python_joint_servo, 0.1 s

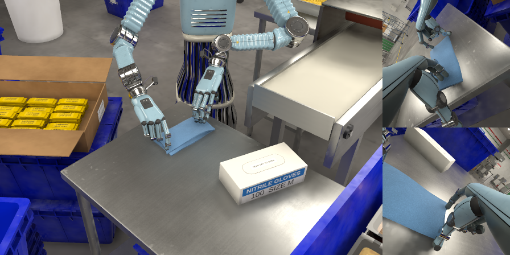R joints 27 35 -14 79 56 -48 -24, 614 -206 22, 1 1 -100, 86 51 1, 49, tips 16 40 128, 16 142 127, 7 69 82, -9 63 72, -20 60 62. L joints 51 35 -71 113 21 -72 48, 457 -27 38, -6 26 -96, -80 57 20, 108, tips 16 -23 126, 25 -156 128, 6 -155 127, -11 -156 122, -28 -156 103. Torso joints 388. Camera 1676 -138 881, -79 3 -61, 4 100 0
right.servo_j([0.470, 0.604, -0.242, 1.383, 0.977, -0.833, -0.417])
right.gripper.move(0.049)
right.move_thumb(0.016, 0.040, 0.128)
right.move_index(0.016, 0.142, 0.127)
right.move_middle(0.007, 0.069, 0.082)
right.move_ring(-0.009, 0.063, 0.072)
right.move_little(-0.020, 0.060, 0.062)
left.servo_j([0.895, 0.617, -1.232, 1.969, 0.361, -1.252, 0.840])
left.gripper.move(0.108)
left.move_thumb(0.016, -0.023, 0.126)
left.move_index(0.025, -0.156, 0.128)
left.move_middle(0.006, -0.155, 0.127)
left.move_ring(-0.011, -0.156, 0.122)
left.move_little(-0.028, -0.156, 0.103)
torso.move(0.388)

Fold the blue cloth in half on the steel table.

right.servo_j([0.472, 0.604, -0.242, 1.384, 0.975, -0.835, -0.413])
right.gripper.move(0.048)
right.move_thumb(0.016, 0.041, 0.128)
right.move_index(0.016, 0.139, 0.128)
right.move_middle(0.006, 0.068, 0.081)
right.move_ring(-0.009, 0.064, 0.072)
right.move_little(-0.020, 0.060, 0.063)
left.servo_j([0.897, 0.616, -1.232, 1.966, 0.365, -1.253, 0.838])
left.move_index(0.025, -0.155, 0.127)
left.move_middle(0.007, -0.155, 0.127)
